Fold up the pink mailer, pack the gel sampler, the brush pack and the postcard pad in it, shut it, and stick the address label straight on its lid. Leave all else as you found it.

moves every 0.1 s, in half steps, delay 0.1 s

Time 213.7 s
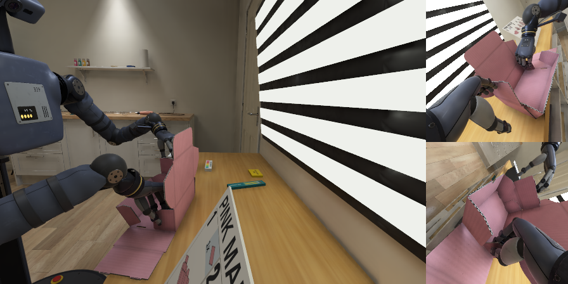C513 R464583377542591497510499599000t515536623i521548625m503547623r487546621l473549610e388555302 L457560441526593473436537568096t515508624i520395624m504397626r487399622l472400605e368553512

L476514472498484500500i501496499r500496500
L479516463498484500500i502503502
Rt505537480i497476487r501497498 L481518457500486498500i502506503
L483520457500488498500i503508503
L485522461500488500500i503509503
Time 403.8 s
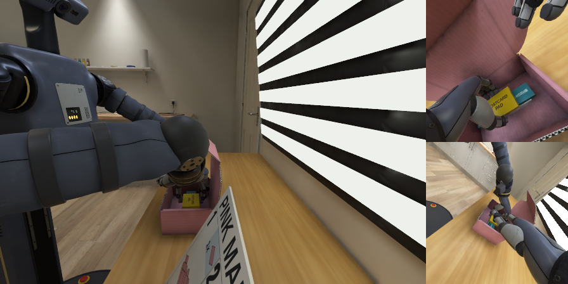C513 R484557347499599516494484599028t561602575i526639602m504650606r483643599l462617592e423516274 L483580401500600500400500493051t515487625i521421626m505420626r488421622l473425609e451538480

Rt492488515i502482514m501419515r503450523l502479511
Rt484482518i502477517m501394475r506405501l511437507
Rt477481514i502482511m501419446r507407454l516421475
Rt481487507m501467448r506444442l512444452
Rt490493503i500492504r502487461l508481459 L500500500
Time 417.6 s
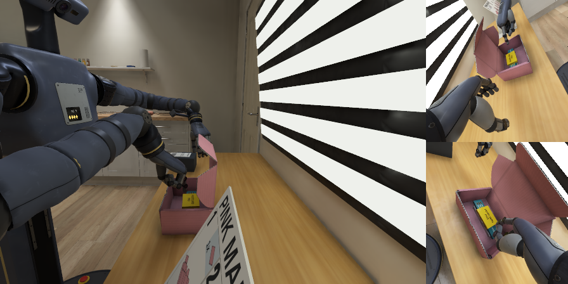C513 R469565380487599492583515554000t533578594i529610621m505540564r490537559l478537555e438526290 L485558465500600497461502592067t515495624i521412625m504412625r488411622l473411609e412504534

R513528545498510502500 L534498504500524500500
R510532531498508502500 L532500502500522500500
R507536520 L530498502500520500500
R503534510500502500500 L524498500500516500500
R500518504 L514498499
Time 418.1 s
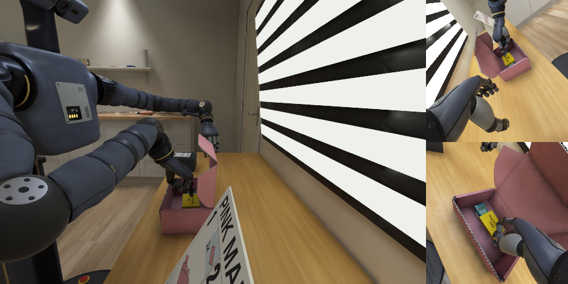C513 R472574389484598491586518547000t533578594i529610621m505540564r490537559l478537555e444534303 L494557466499600497482503598067t515495624i521412625m504412625r488411622l473411609e424507528

R500504500
hold
hold
Lt502499501i500498500m500499501
Lt526485501i501485497m500492501r500498500l499498499
Lt550460490i503470491m500475500r499486499l497493497
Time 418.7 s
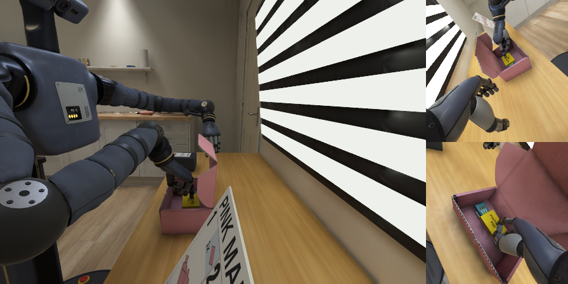C513 R472575389484598492586518547000t533578594i529610621m505540564r490537559l478537555e444534302 L495557466499600497482503598068t516494625i521411625m504412625r488411622l473411609e425507528

Lt553436471i505458481m500451489r497463491l494484493
Lt527425456i504464480m500447479r496458485l490472483
Lt492436457i503475481m500461478r496466483l489470477
Lt481461474m500485488r498483488l493481483
Lt490487491m500496496l497492491
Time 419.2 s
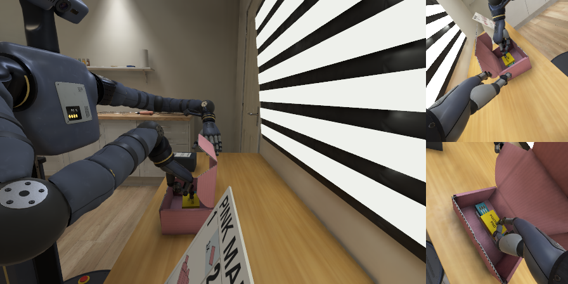C513 R472575389484598492586518547000t533578594i529610621m505540564r490537559l478537555e444534302 L495557466499600497482503598040t572413585i526363604m504352608r484368609l464387596e425507528

Lt495500503i501504504m500518513r500504503
Lt494510512i502516514m501570520r502543518l501515510
Lt485516516i503523518m501605488r506590499l508556512
Lt478518514i502525516m501587450r507591460l515580483
Lt480514508m501542441r504556439l514563455
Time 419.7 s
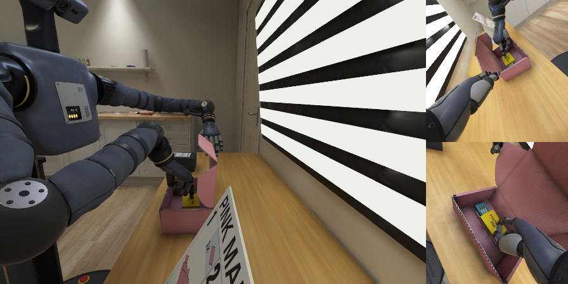C513 R472575389484598492586518547000t533578594i529610621m505540564r490537559l478537555e444534302 L495557466499600497482503598000t553407587i528372611m505418624r486407621l464401602e425507528

Lt487507503i500510505r502516458l509526455
Lt495504500r500501485l504502476
Lt500503501m500500496r500499494l501499493
R500502500 Lt501502501l501500497
R500510500 Lt500502501
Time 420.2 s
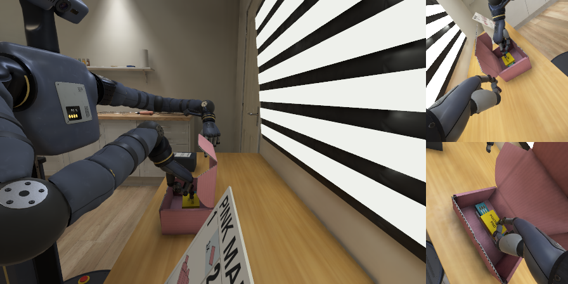C513 R472575389484598492586518547000t533578594i529610621m505540564r490537559l478537555e444534302 L495557466499600497482503598000t533420594i529390621m506460565r490463562l478463556e425507528

R500516500 Lt500501500l500500499
R500516500
R500514500
hold
hold
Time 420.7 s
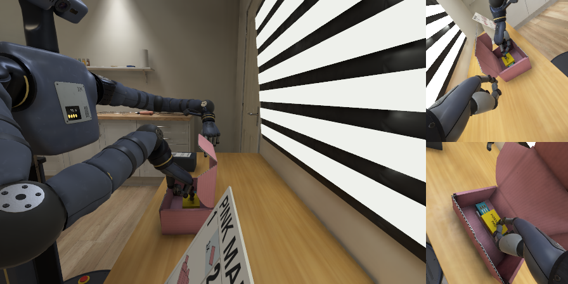C513 R472577389486599493587516547000t533578594i529610621m505540564r490537559l478537555e443535302 L494557466499600497482503598000t533422594i529390621m506460564r490462559l478463555e425507528

R500510498
hold
hold
hold
hold
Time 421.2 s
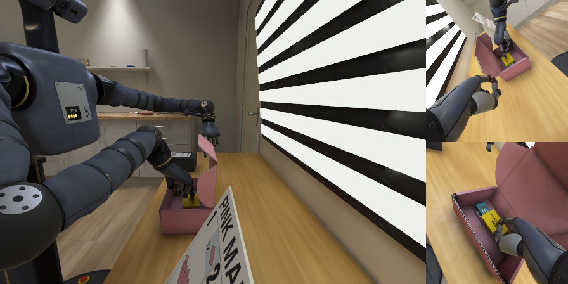C513 R472577389486599493587515547000t533578594i529610621m505540564r490537559l478537555e442535302 L495557466499600497482503598000t533422594i529390621m506460564r490462559l478463555e425508528

Ri501499500 L510504501500502498500
L518506501
L520506501
L522504498
R498512500 L522502496498500498500
